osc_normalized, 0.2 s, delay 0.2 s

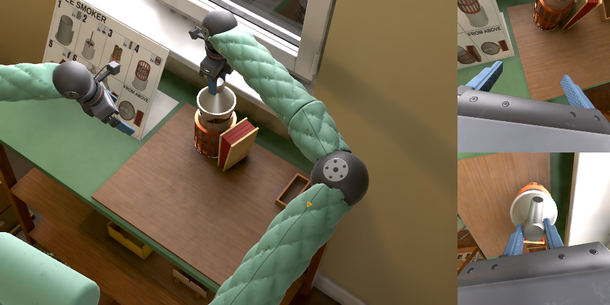R 872 -58 1045, 0 0 -100, 98 -17 0, 37. L 697 146 1024, 36 -34 -87, -67 -74 1, 110. Camera -221 -411 2320, 57 16 -81, 33 -94 5

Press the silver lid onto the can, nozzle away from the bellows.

[-0.002, -0.003, -0.039, 0.000, 0.000, 0.000, 0.51, 0.000, 0.000, 0.000, 0.000, 0.000, 0.000, -1.00]
